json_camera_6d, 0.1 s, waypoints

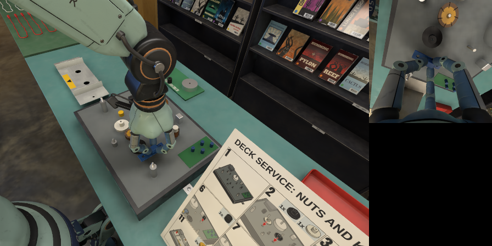R -76 58 484, -7 66 75, 78 -44 46, 13, tips 0 -15 146, 12 7 146, -13 7 146. Base. Camera 1295, 6 -66 -75
{"arm": {"position": [-0.076, 0.058, 0.484], "rotation": [-0.628, -0.613, 0.480, 0.775, -0.438, 0.455], "gripper": 0.013, "thumb": [0.000, -0.015, 0.146], "index": [0.012, 0.007, 0.146], "middle": [-0.013, 0.007, 0.146]}, "base": [0.000, 0.000, 0.000]}

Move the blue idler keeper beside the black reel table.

{"arm": {"position": [-0.077, 0.067, 0.493], "rotation": [-0.633, -0.607, 0.479, 0.771, -0.443, 0.458], "gripper": 0.001, "thumb": [0.000, -0.008, 0.143], "index": [0.002, 0.002, 0.141], "middle": [-0.003, 0.002, 0.141]}, "base": [0.000, 0.000, 0.000]}
